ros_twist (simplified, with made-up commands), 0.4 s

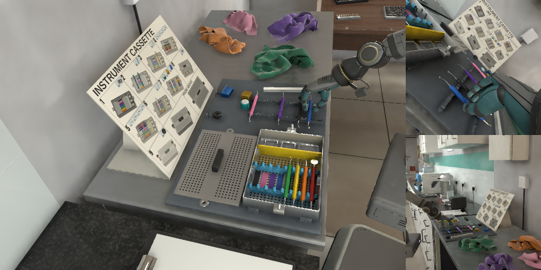R 402 11 37, 13 4 -99, 95 29 13, 13, tips 13 26 105, 18 52 105, 3 52 105. Base. Camera 189 779 642, 48 -57 -67, -82 -56 -11

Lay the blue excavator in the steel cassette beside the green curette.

twist: {linear: {x: -0.002, y: -0.002, z: -0.013}, angular: {x: 0.00, y: 0.00, z: 0.00}}
gripper: {position: 0.013}
thumb: {thumb_x: 0.000, thumb_y: 0.000, thumb_z: 0.000}
index: {index_x: 0.000, index_y: 0.000, index_z: 0.000}
middle: {middle_x: 0.000, middle_y: 0.000, middle_z: 0.000}
cmd_vel: {linear: {x: 0.000, y: 0.000}, angular: {z: 0.000}}
